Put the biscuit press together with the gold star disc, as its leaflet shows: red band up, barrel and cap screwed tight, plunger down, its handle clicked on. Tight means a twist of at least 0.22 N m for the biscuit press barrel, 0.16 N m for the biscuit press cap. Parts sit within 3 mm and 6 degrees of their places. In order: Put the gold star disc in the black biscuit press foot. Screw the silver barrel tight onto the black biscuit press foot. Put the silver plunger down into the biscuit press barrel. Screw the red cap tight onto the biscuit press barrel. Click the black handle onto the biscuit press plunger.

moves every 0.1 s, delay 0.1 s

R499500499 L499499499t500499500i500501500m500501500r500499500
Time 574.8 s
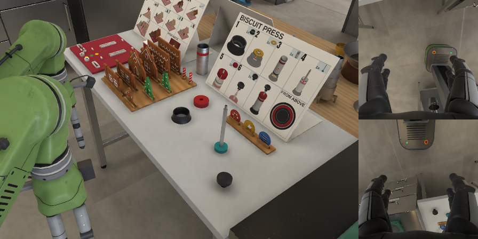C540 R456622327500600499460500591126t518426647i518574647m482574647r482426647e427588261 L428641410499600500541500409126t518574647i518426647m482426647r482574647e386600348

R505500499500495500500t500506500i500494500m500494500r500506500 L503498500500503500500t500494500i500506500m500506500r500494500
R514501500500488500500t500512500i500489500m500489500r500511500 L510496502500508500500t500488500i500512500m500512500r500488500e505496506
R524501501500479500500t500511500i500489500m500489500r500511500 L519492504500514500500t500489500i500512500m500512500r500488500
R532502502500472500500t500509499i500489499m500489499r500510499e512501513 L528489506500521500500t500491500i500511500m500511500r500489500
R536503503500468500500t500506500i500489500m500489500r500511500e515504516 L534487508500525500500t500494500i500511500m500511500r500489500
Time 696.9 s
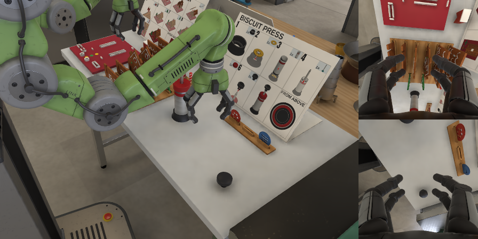C540 R522643424499600501599501517062t518461647i518539646m482539646r482461646e458607390 L449637543501600499577500563057t519537647i518464646m482464647r482537646e406595483

R520533451500517500500
R518533456499515500500
R515530462499513499500
R510523472499510499500
R505515481499507499500
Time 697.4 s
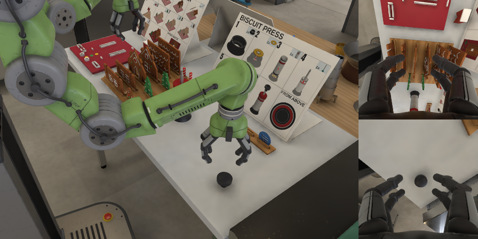C540 R532660400499600501599501490062t518461647i518539646m482539646r482461646e458614384 L449637543501600499577500563057t519537647i518464646m482464647r482537646e406595483

R502507490
R500502497500501499500
hold
hold
hold
hold
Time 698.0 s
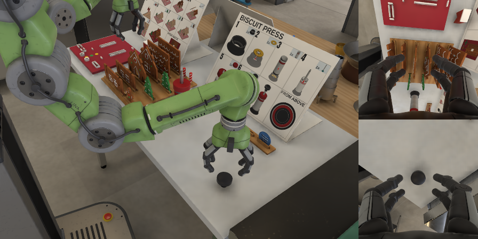C540 R533663397500600501599501485062t518461647i518539646m482539646r482461646e458615382 L449637543501600499577500563057t519537647i518464646m482464647r482537646e406595483

R499506498t500503500i500497500m500497500r500503500e500507500
R499513498t500504500i500494500m500494500r500506500
R499519498t500512498i500482497m500482497r500518497
R499521499t500503500i500496500m500496500r500504500
R499520499t500498501i500503501m500503501r500497501
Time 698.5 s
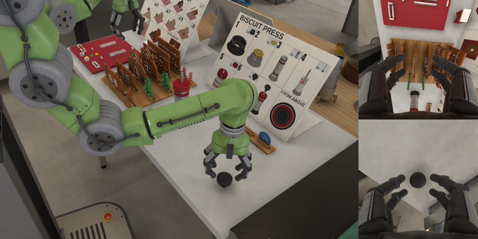C540 R533669396499600501599501485044t518468646i518529645m482529645r482471645e458617382 L449637543501600499577500563057t519537647i518464646m482464647r482537646e406596483

R499515499t500495501
R499508500
R499502500r500498500
hold
hold
Rt500506500i500494500m500494500r500506500
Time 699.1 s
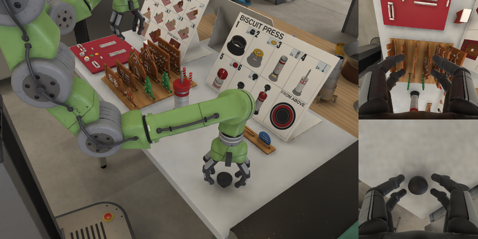C540 R533675396500600501599500485055t518464647i518535647m482535647r482464647e457618382 L449637543501600499577500563057t519537647i518464646m482464647r482537646e406596483

Rt500511500i500488500m500489500r500512500
R499500499499500500500t500512500i500487500m500488500r500512500
Rt500512500i500487500m500488500r500513500
Rt500503499i500495499m500496499r500505499
Rt500512496i500482494m500483494r500518494
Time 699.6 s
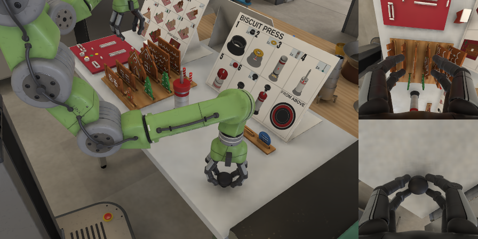C540 R533675396500600500599500485027t518478647i518522647m482523647r482477647e457618382 L449637543501600499577500563057t519537647i518464646m482464647r482537646e406596483

Rt500521491i500469485m500469486r500531485
Rt500528487i500461478m500461479r500540478
Rm500463480
hold
hold
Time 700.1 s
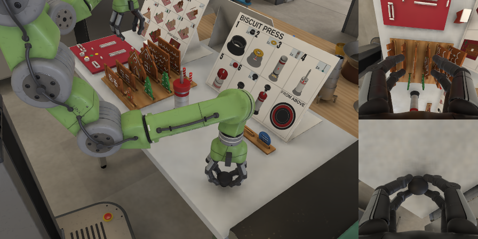C540 R533675396500600500599500485020t519482645i518518646m482519645r482480646e457618382 L449637543501600499577500563057t519537647i518464646m482464647r482537646e406596483

R499491500t499524488
R499482501
R500472507500499500500
R501463515500498500500
R502454523500497500500
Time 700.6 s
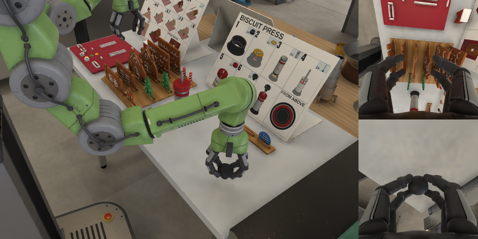C540 R533664400500600500599500487020t520482645i518518645m482519645r482480646e458617383 L449637543501600499577500563057t519537647i518464646m482464647r482537646e406596483

R502448528500496501500
R502447530500496501500
R501447531500496501500
R501448532500496501500
R501450532501496500500
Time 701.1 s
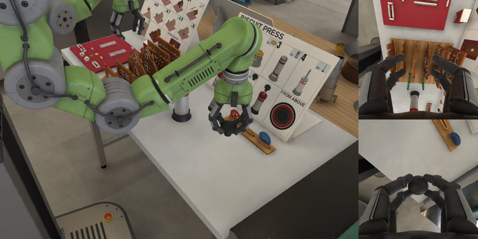C540 R534636416500600500600500494019t520483645i518518645m482519645r482480646e466601390 L449637543501600499577500563057t519537647i518464646m482464647r482537646e406596483

R497457538501496500500
R491466545500495500500
R485480552500496500500
R481493556501496500500
R478500556501496500500
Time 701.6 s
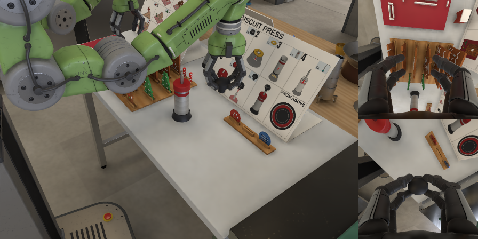C540 R529621439500600499600500501019t520483645i518518645m482519645r482480646e468587398 L449637543501600499577500563057t519537647i518464646m482464647r482537646e406596483

R475503553501496500500i501464479m501464480r501538478
R467506548501496500500i501464479m501464480r501538478
R461508544501496500500i501464480m501464481r501538479
R461509537501497500500i501464480m501464481r501538479
R466508529501497500500i501464480m501464481r501538479
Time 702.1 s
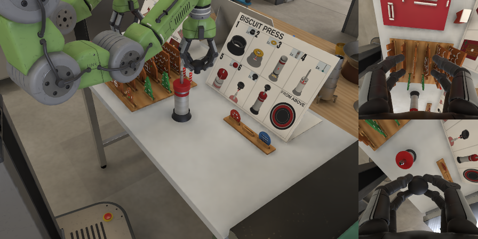C540 R512624466500600499600500509019t520483645i518518645m482519645r482480646e465589410 L449637543501600499577500563057t519537647i518464646m482464647r482537646e406596483

R475506520i501464480m501464481r501538479
R484503512501499500500i501464480m501464481r501538479
R492501505i501464480m501464481r501538479
R498500500i502464480m502464481r502538479
Ri502464480m502464481r502538479
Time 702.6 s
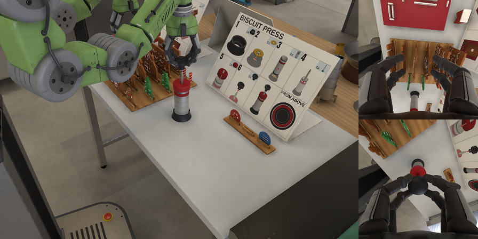C540 R502627474500600500599500511019t520483645i518518645m482519645r482480646e461592415 L449637543501600499577500563057t519537647i518464646m482464647r482537646e406596483

Ri502464480m502464481r502538479
Rt498523488i502464480m502464480r502538478
Ri502464480m502464480r502538478
Ri502464480m502464480r502538478
R499501497i502464480m502464481r502538479
R500502496i502464480m502464481r502538479
R500501496i502464480m502464480r502538479
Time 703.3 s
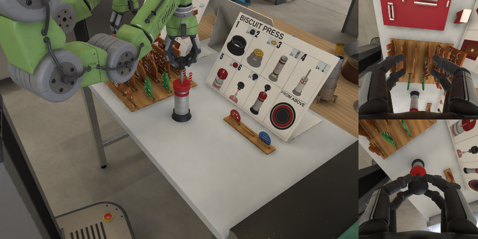C540 R502628474500600500599500511019t520483645i518518645m482519645r482480645e461593414 L449637543501600499577500563057t519537647i518464646m482464647r482537646e406596483

Ri502464480m502464480r502538479
Ri502464480m502464480r502538479
Ri502464480m502464480r502538479
Ri502464480m502464480r502538479
Ri502464480m502464480r502538479
R499500498t497523489i502464480m502464480r502538479
R499503498i503464480m503464480r502538479
R499507497i503464480m503464480r503538479
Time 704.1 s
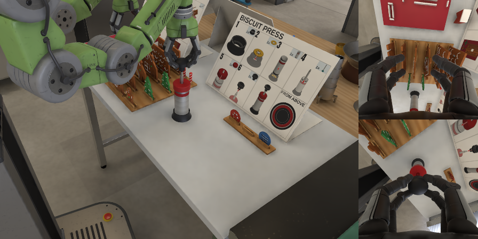C540 R502628473500600500599500511019t520483645i518518645m482519645r482480645e461593414 L449637543501600499577500563057t519537647i518464646m482464647r482537646e406596483

R499508497i503464480m503464480r503538479
R500509498i503464480m503464480r503538479
R500509498i503464480m503464480r503538479
R499508498i503464480m503464480r503538479
R499507498i503464480m503464480r503538479
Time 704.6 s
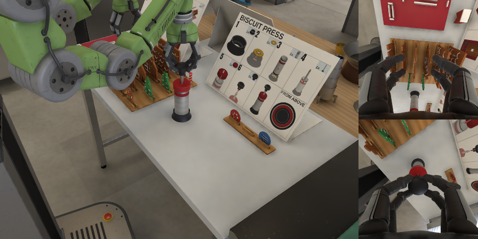C540 R502632473500600500599500511019t519482645i518518645m482519645r482480645e460597413 L449637543501600499577500563057t519537647i518464646m482464647r482537646e406596483

Ri503464480m503464480r503537479
Ri503464480m503464480r503537479
Ri503464480m503464480r503537479
Ri503464480m503464480r503537479
Ri503464480m503464480r503537479
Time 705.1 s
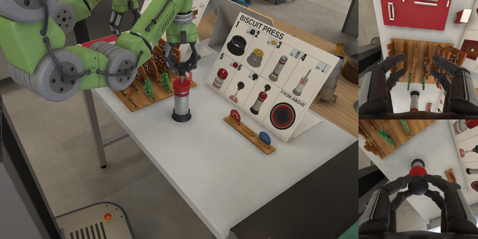C540 R502632473500600501599500511019t519482645i518518645m482519645r482481645e461597413 L449637543501600499577500563057t519537647i518464646m482464647r482537646e406596483

Rt499518492i502472487m502472487r502529486
R499502497t499506498i501490497m501490497r501511497
R499498497t500499500i500500501m500500501r500500501
R500498498t500499500i500501500m500501500r500499500
R500497498t500499500i500501500m500501500r500499500
R499490498t500498500i500502499m500501499r500499499
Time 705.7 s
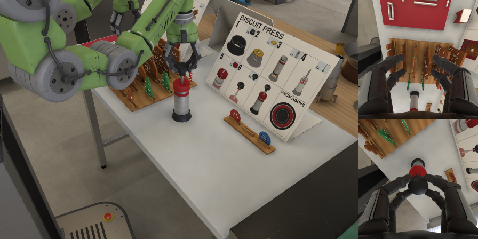C540 R503631473500600500599500511024t520480645i518520646m482521646r482478646e460596413 L449637543501600499577500563057t519537647i518464646m482464647r482537646e406596483

R499481498t499494500i500507499m500505499r500496499
R502475493t499486501i500515500m500513500r500488500
R507474486t499481500i500520500m500519500r500482500
R515482476t500487501i500513501m500514501r500487501
R520491469m500507501
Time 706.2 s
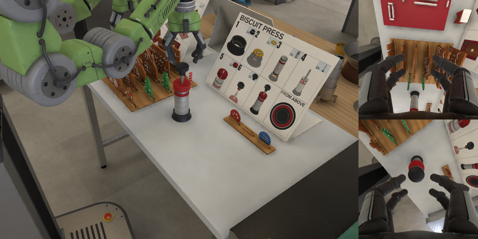C540 R506620467500600500599500511060t519462646i518538646m482538646r482462646e461586410 L449637543501600499577500563057t519537647i518464646m482464647r482537646e406596483

R518497471e503490486 Le501501501
R513498479
R507499489
hold
hold
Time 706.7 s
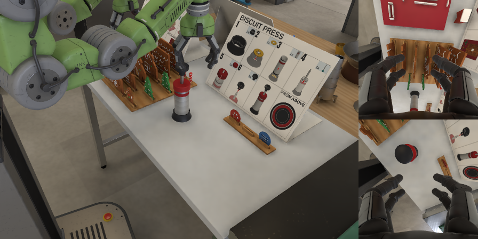C540 R513620458500600500599500511063t519461647i518540647m482539647r482461647e462584406 L449637543501600499577500563057t519537647i518464646m482464647r482537646e406596483

hold
hold
hold
hold
hold
hold
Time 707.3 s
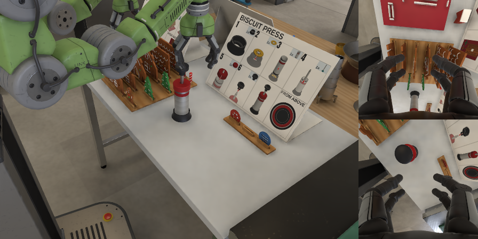C540 R513619459500600500599500511063t519461647i518540647m482539647r482461647e462584406 L449637543501600499577500563057t519537647i518464646m482464647r482537646e406596483

hold
hold
hold
hold
hold
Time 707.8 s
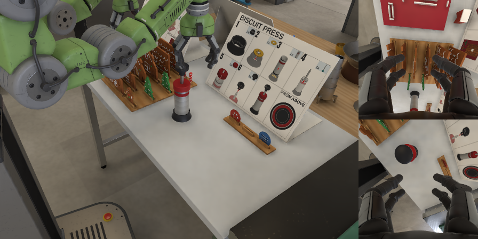C540 R513619459500600500599500511063t519461647i518540647m482539647r482461647e462584406 L449637543501600499577500563057t519537647i518464646m482464647r482537646e406596483

hold
hold
hold
hold
hold
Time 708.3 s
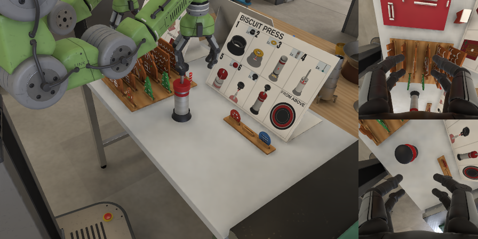C540 R513619459500600500599500511063t519461647i518540647m482539647r482461647e462584406 L449637543501600499577500563057t519537647i518464646m482464647r482537646e406596483

done
